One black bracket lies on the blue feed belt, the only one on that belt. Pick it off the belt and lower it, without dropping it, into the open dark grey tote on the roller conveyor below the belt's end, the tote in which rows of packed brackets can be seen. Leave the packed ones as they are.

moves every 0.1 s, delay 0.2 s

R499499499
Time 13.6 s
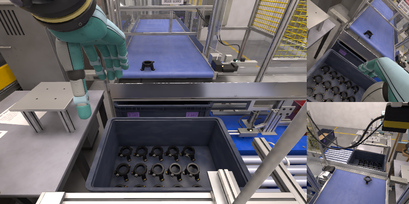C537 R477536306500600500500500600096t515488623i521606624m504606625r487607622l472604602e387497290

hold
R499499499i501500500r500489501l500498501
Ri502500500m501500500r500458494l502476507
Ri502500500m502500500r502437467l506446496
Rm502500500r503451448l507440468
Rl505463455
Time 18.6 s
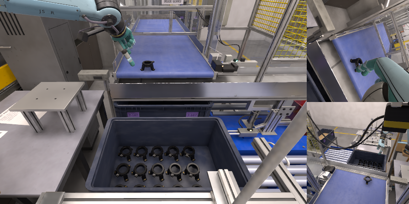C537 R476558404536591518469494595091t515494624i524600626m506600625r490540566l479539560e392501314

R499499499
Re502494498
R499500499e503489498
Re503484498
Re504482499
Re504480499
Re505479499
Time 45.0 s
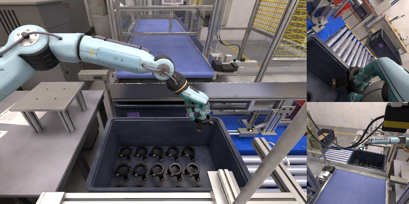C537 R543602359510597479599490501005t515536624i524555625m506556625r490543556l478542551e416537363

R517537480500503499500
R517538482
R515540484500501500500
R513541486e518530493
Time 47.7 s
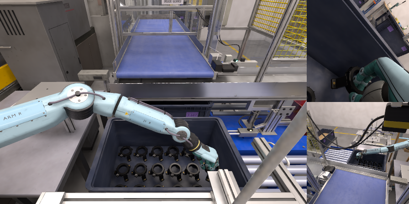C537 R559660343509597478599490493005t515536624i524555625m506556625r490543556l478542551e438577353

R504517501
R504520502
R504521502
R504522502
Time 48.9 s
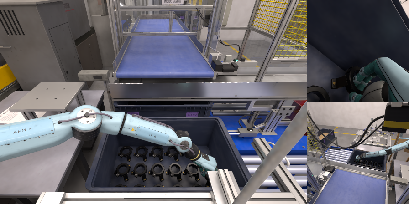C537 R563678345509597478599490493005t515536624i524555625m506556625r490543556l478542551e442595346

R499510500
R499508500
R499506499
R499504499
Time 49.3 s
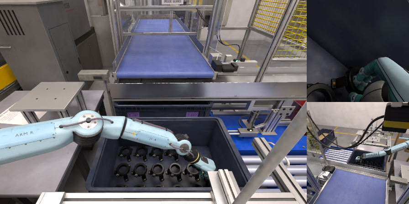C537 R562683345509597478599490493005t515536624i524555625m506556625r490543556l478542551e442600344

R499503499
hold
hold
R500499499
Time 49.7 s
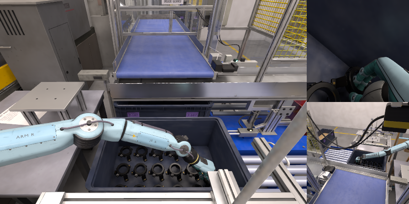C537 R562685345509597479599490493005t515536624i524555625m506556625r490543556l478542551e442602343

hold
Rt500514495i498491497
hold
R499499500
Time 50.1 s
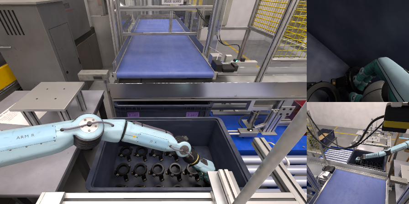C537 R563686345509597478599490493005t515536624i524555625m506556625r490543556l478542551e442602342

R499500500
R499501500
R499501499
R499501499
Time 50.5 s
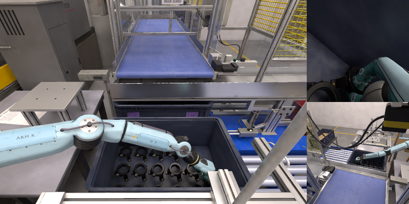C537 R563686345509597478599490493005t515536624i524554625m506556625r490543556l478542551e442602342

R499501499
R499501500
R499502500
R499502499
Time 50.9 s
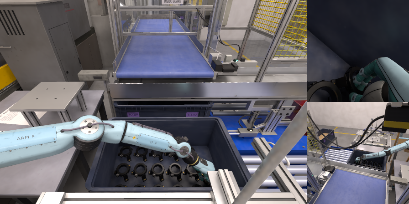C537 R563687345509597479599490493005t515536624i524554625m506556625r490543556l478542551e443603342

R499502499
hold
hold
hold
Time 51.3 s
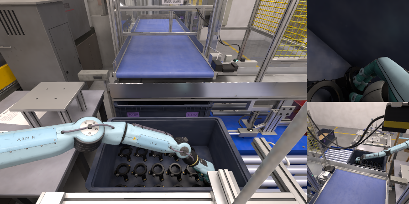C537 R563688345509597478599490493005t515536624i524554625m506556625r490543556l478542551e443604341

hold
hold
hold
R500499500
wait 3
Rt501511496i498494497m500495497
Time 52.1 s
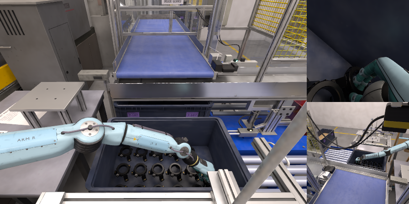C537 R563689345509597478599490493005t515536624i524554625m506556625r490543556l478542551e443605340

Rt500504499i499498499m500498499
Rt500499500i500501500m500501500
hold
Ri500501500m500501500
Rt500499500i500501500m500501500
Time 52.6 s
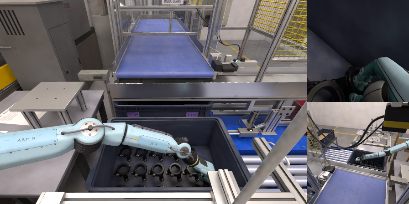C537 R563689345509597478599490493008t515534624i523555625m506557625r490543556l478542551e443605340

Rt500497500i500503500m500503500
Rt500493500i500508500m500506500r500499502l500499502
Ri500509500m500507500r500497504l500499503
Rt500497500r500498506l501498506
Rr500500504l500499504
Rr500500503l500500502
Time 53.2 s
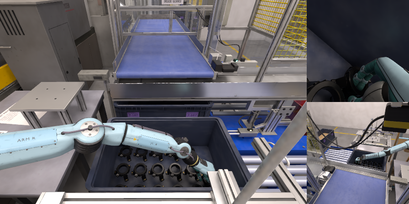C537 R563689345509597478599490493020t514528624i523563625m506564625r490541558l478541552e443605340

Rr500500502l500500502
Rr500500502
Rr500500502
Rr500500502l500500501
hold
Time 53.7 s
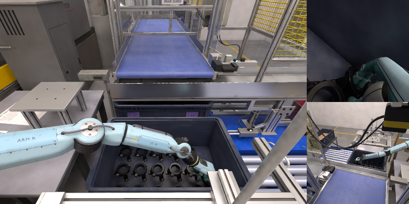C537 R563689345509597478599490493024t515527624i524566625m506566625r490541565l478540558e443605340

hold
R499497499l501499501
R499494499
R499491500
R499488501
R499486500e498493507
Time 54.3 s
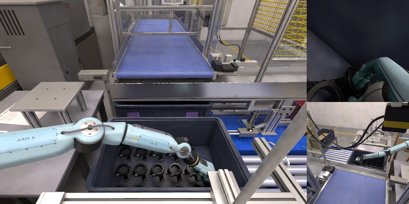C537 R563688345509597478599490493024t515527624i524566625m506566625r490541566l479539559e443604341

R499482499
R499479499
R499476499
R498473499
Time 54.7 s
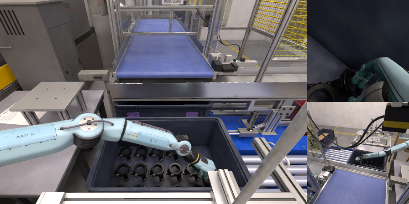C537 R563683345509597478599490493024t515527624i524566625m506566625r490541566l479539559e442601343

R498468500t500498500i500502500m500502500
R496466500
R495464501i500502500
R493463503t501496500i500504500m500505500
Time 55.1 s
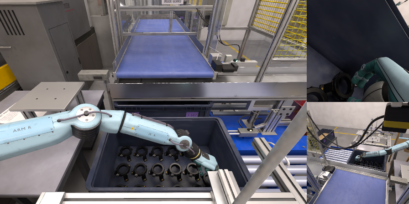C537 R563674345509597479599489493025t514526624i524567625m506567625r490541566l479539559e441594347

R491461504t501498500i500502500m500502500
R489460505t500496500i500504500m500504500
R487459506t500498500i500502500m500501500e486468517
R485460507t500495500i500505500m500505500
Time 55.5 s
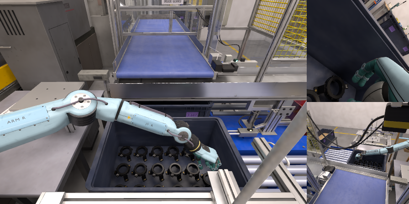C537 R560662346509597479599489493032t515523624i524570625m506570625r490541566l479539559e439583352

R484460507t500498500i500501500m500502500
R483460507t500496500i500504500m500504500
R483459507t500499500i500501500m500501500
R482459508t500495500i500505500m500504500
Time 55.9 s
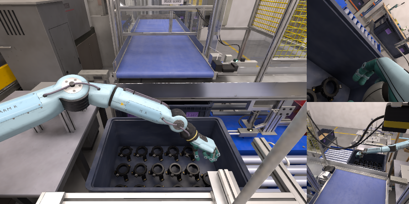C537 R556649349509597479599489493040t515520624i524574625m506574625r490541566l479539559e433572358

R482459509t500498500i500501500m500501500
R482461510t500496500i500504500m500504500
R483462509t500499500i500501500m500501500
R484464507t500496500i500504500m500504500
